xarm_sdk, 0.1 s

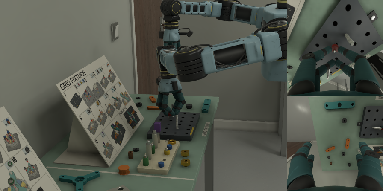R 497 -193 202, 0 0 -100, 0 100 0, 112, tips 19 -66 131, 19 66 131, -19 66 131, -19 -66 131. L 446 72 58, -9 10 -99, -73 -68 0, 13, tips 19 14 131, 19 -15 131, -19 -7 128, -19 7 128. Base. Camera 124 1513 596, 27 -91 -30, -96 -27 -5
right.set_servo_cartesian([497.3, -193.0, 202.3, -180.0, -0.1, -180.0])
right.set_gripper_position(850)
right.move_thumb(18.6, -65.9, 131.2)
right.move_index(18.6, 65.7, 131.2)
right.move_middle(-18.6, 65.7, 131.2)
right.move_ring(-18.6, -65.7, 131.2)
left.set_servo_cartesian([445.8, 72.0, 58.4, -179.9, 7.9, -47.0])
left.set_gripper_position(96)
left.move_thumb(18.6, 13.7, 130.8)
left.move_index(18.6, -15.2, 131.1)
left.move_middle(-18.6, -6.6, 127.5)
left.move_ring(-18.6, 6.6, 127.5)
base.move(0.0, 0.0, 0.0)

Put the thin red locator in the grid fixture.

right.set_servo_cartesian([497.2, -193.0, 202.4, -180.0, 0.0, -180.0])
left.set_servo_cartesian([443.2, 73.1, 55.9, -179.8, 7.9, -46.9])
left.set_gripper_position(0)
left.move_thumb(18.6, 5.7, 127.9)
left.move_index(18.6, -2.4, 126.2)
left.move_middle(-18.6, -3.7, 126.1)
left.move_ring(-18.6, 3.7, 126.1)
